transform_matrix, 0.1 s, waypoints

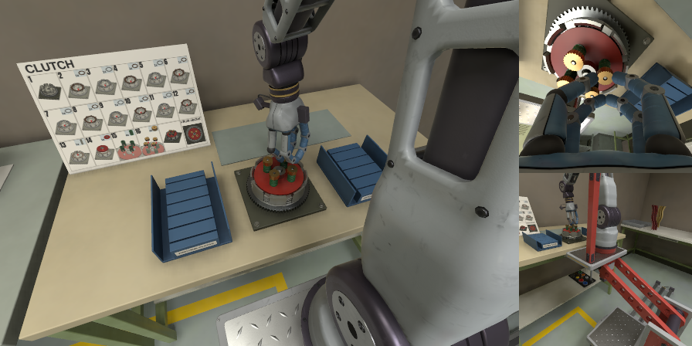R 639 -38 980, -19 -11 -98, 51 -86 0, 18, tips 18 -17 147, 18 17 146, -18 6 143, -18 -6 143. Base. Head -19 49. Camera 287 165 1374, 62 -21 -76, -32 -95 0
matrix: 0.840 0.508 -0.190 0.639 0.495 -0.861 -0.114 -0.038 -0.221 0.002 -0.975 0.980; gripper: 0.018; thumb: 0.018 -0.017 0.147; index: 0.018 0.017 0.146; middle: -0.018 0.006 0.143; ring: -0.018 -0.006 0.143
base: 0.000 0.000 0.000
head: -0.331 0.857

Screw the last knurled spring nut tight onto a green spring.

matrix: 0.948 -0.235 -0.214 0.637 -0.229 -0.972 0.049 -0.025 -0.220 0.002 -0.976 0.980; gripper: 0.003; thumb: 0.018 -0.003 0.141; index: 0.018 -0.003 0.138; middle: -0.018 -0.002 0.139; ring: -0.018 0.002 0.139
head: -0.337 0.856
